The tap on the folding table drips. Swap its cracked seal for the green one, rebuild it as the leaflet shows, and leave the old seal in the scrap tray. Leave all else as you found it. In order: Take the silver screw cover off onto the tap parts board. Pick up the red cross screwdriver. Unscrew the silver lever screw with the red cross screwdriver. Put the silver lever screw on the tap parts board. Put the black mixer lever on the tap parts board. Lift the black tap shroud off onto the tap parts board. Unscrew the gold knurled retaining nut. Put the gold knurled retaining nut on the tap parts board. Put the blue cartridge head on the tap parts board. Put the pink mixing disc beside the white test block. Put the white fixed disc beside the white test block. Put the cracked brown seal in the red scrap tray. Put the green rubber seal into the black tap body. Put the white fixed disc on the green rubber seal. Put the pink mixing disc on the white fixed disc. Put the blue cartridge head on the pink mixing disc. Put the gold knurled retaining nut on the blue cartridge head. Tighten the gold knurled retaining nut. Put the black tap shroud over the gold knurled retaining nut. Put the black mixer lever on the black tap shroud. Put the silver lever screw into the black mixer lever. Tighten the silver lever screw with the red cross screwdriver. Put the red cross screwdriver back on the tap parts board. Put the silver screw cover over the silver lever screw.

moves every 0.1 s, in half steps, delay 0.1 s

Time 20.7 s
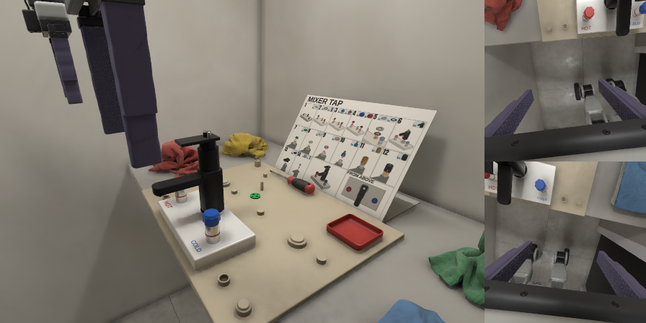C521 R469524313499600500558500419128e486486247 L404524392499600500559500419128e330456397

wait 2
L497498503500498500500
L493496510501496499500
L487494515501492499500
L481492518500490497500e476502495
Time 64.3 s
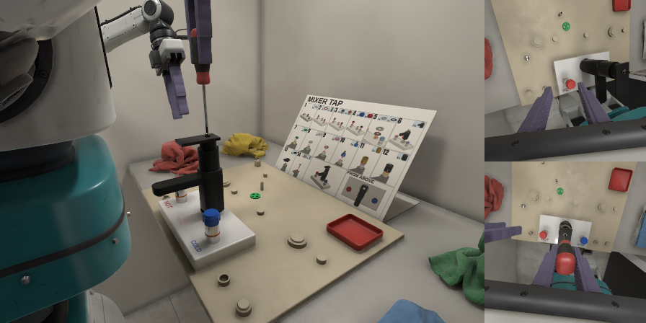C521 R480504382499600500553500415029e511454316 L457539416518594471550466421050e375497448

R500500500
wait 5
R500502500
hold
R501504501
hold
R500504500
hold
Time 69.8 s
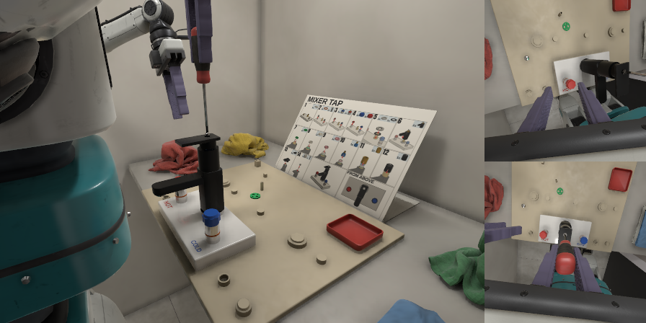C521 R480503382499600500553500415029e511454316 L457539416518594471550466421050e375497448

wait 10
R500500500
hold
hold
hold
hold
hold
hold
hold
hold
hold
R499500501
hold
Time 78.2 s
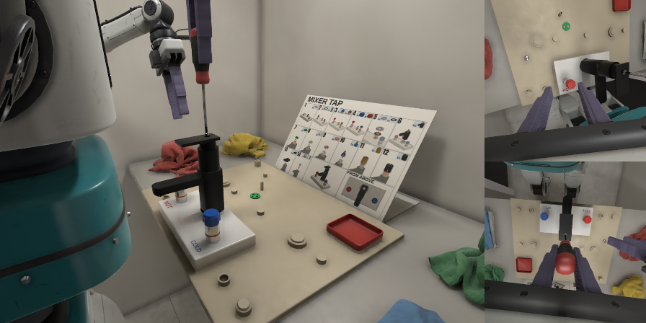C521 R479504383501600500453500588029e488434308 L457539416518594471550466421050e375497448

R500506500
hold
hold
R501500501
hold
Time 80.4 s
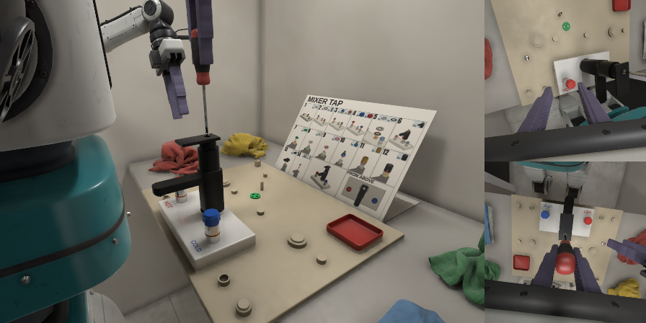C521 R480504383501600500447500585029e489434308 L457539416518594471550466421050e375497448

R500504500500490500500
R500500500500502500500
hold
hold
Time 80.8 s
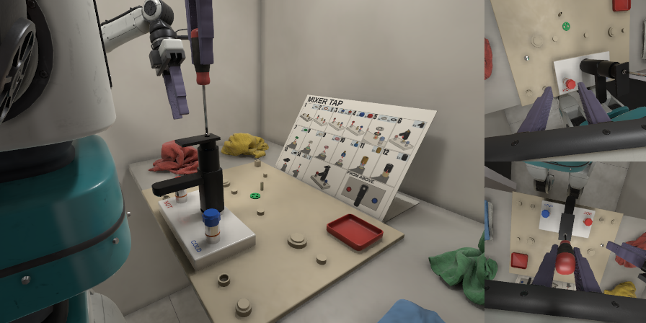C521 R480504383501600500444500583029e490434308 L457539416518594471550466421050e375497448

hold
hold
hold
R500502500
R500504500
hold
hold
R500506500
hold
hold
R500504500
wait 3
R500506500
hold
R500508500
hold
R500510500500498500500
R500510500500484500500
R500508500500470500500
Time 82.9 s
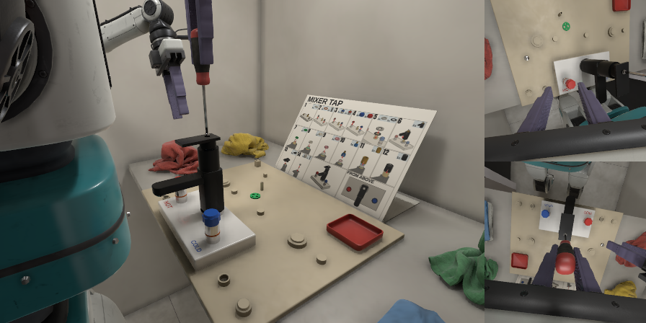C521 R480504383501600500444500583029e490434308 L457539416518594471550466421050e375497448

R501508501499466501500
R501510501499464501500
R500508500500464500500
R500508500500464500500
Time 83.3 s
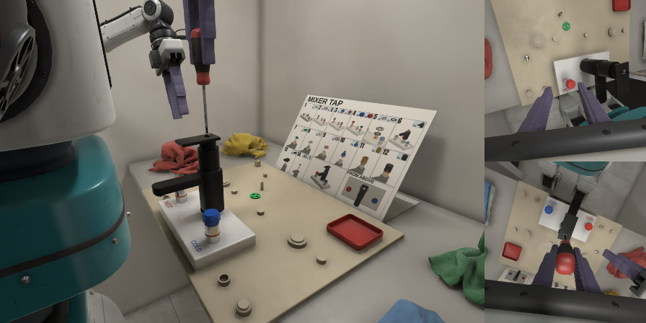C521 R479504383501600500426500567029e493436309 L457539416518594471550466421050e375497448

R500508500500464500500
R500508500500464500500
R500508500500464500500
R500508500500464500500
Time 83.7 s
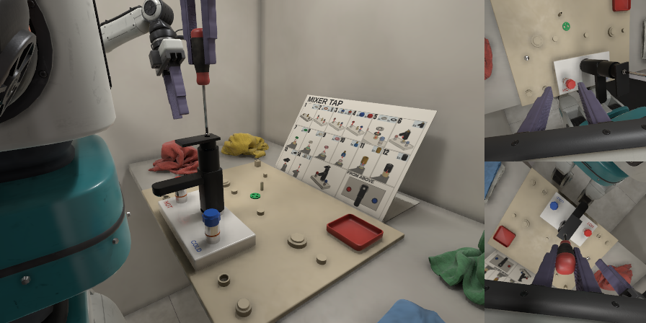C521 R479504383501600501411500545029e496438309 L457539416518594471550466421050e375497448

R500510500500464500500
R500508500500464500500
R503508500499464501500
R503508500499464501500
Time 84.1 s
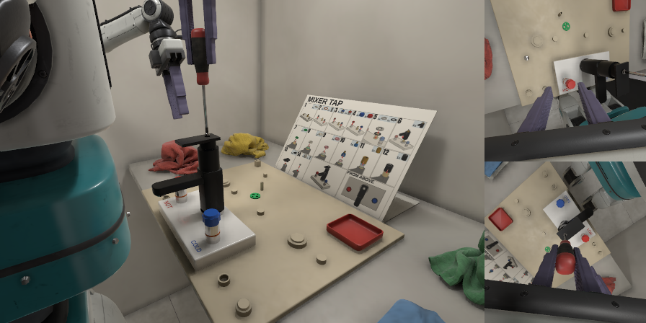C521 R479504383501600501402500519029e499439310 L457539416518594471550466421050e375497448

R500510500500464500500
R500508500500464500500
R501508499500464500500
R501508499500464500500
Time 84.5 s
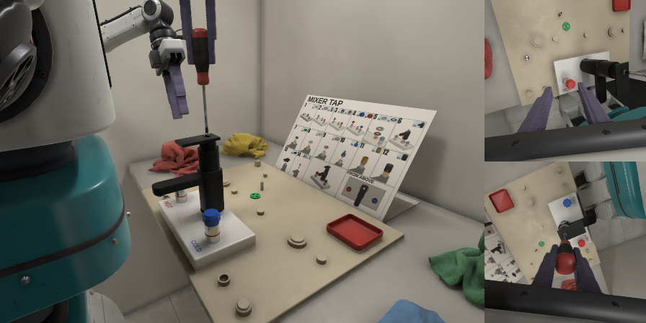C521 R479504383500600501400500492029e501442311 L457539416518594471550466421050e375497448

R501508499500464500500
R501510499500464500500
R499508501499466499500
R501508504497466500500
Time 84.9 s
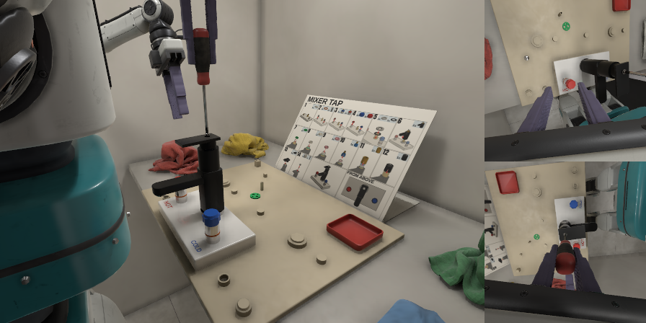C521 R479504382499600502406500466029e504444311 L457539416518594471550466421050e375497448

R504508502499464501500
R501508499500464500500
R500508497501464499500
R501508501500464500500
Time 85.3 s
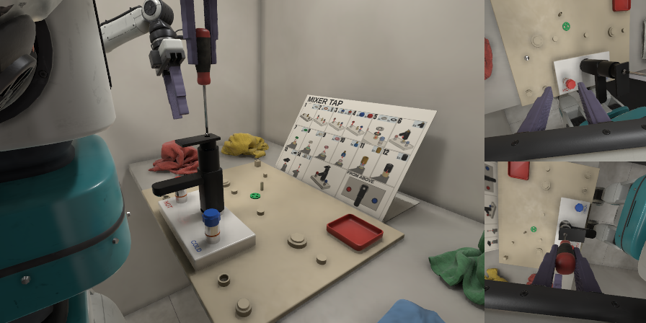C521 R479504382499600501418500442029e506446312 L457539416518594471550466421050e375497448

R503510500500464500500
R503508500500464500500
R500508503499464499500
R499508501499464499500
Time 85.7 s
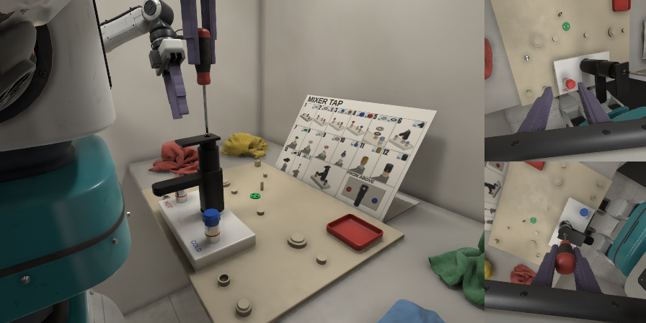C521 R479504382499600501437500422029e508448313 L457539416518594471550466421050e375497448

R503508500500464500500
R503508500500464500500
R501508499500464500500
R503508500500464500500
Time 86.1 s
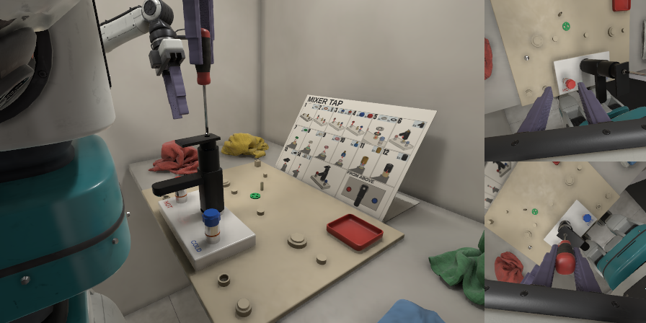C521 R479504382498600500460500408029e509451315 L457539416518594471550466421050e375497448

R503508500500466500500
R500508503499466499500
R500508503499464499500
R503508500500464500500
